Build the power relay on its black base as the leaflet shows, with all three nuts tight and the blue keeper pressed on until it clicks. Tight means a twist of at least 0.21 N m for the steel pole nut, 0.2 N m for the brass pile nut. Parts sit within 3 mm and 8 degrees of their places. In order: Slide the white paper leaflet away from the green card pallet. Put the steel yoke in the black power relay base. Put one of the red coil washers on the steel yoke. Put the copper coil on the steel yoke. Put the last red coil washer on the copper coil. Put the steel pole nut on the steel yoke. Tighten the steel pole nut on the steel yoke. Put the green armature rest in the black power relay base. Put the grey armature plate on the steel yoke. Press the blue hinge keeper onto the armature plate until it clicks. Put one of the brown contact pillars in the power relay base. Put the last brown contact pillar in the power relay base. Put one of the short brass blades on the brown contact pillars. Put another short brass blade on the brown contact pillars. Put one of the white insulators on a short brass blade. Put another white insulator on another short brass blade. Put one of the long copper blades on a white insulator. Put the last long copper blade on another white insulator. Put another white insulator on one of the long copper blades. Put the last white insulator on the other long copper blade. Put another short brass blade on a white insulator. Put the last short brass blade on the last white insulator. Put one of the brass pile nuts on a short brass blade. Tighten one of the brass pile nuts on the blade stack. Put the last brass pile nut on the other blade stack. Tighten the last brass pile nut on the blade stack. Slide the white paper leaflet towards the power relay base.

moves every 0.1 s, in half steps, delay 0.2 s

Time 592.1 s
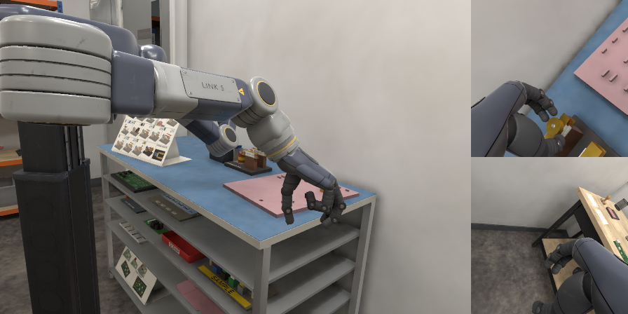C514 R536562388501600500600499497049t515514625i524579626m506578625r490540566l479540560e458501329 L534577605501600501407502465034t517477624i524428625m506429625r490459558l478459553e489556530

Lr500500502l500500503
L497500499r500500502l500500502
Lr500499503
Lr500500502
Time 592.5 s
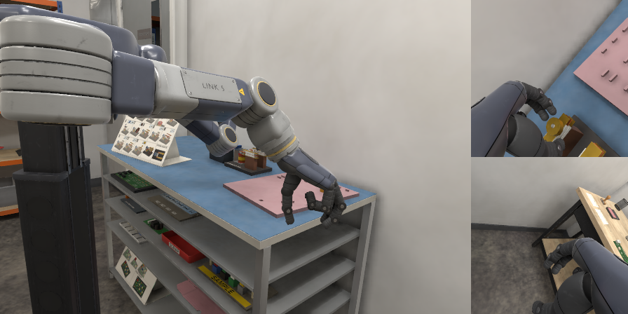C514 R536562388501600500600499497049t515514625i524579626m506578625r490540566l479540560e458501329 L534578604501600501407502465035t515478624i524428625m506429625r490459563l478460558e489556530

Lr500500502l501500501
L498488497500502500500
L501466494r500501501
L514460478500508500500r500501501l500501501
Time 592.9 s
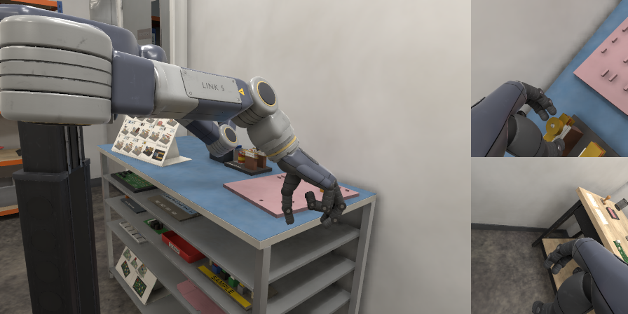C514 R536562388501600500600499497049t515514625i524579626m506578625r490540566l479540560e458501329 L534576604501600501406502465035t515478624i523428625m506429625r490459565l479460559e489556530

L535476452500516500500
L556494429500522500500
L564510416498528501500
L566518412498534501500
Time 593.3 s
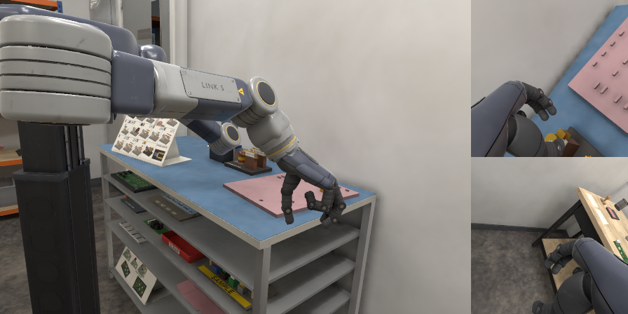C514 R535562388501600499600499497049t515514625i524579626m506578625r490540566l479540560e458501329 L541572595501600501403502475035t515478624i523428625m506429625r490460566l479461560e492555527

L568522415500536500500e511500466
L568522418500538500500e513494469
L567520414500538500500
L569518412500538500500
